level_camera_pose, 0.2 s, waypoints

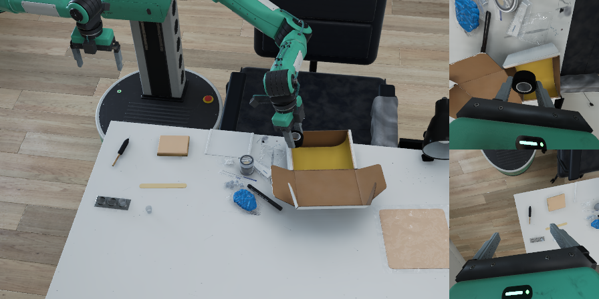R -413 1250 1376, 0 100 0, 99 0 -16, 110. L 156 1430 1228, 25 96 -14, 46 1 89, 49. Camera 1585, -3 77 64, 100 4 0
R397812594500600500599500484110 L539858557525596486546501589049

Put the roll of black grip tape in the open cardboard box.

L550862562525596489538500592039
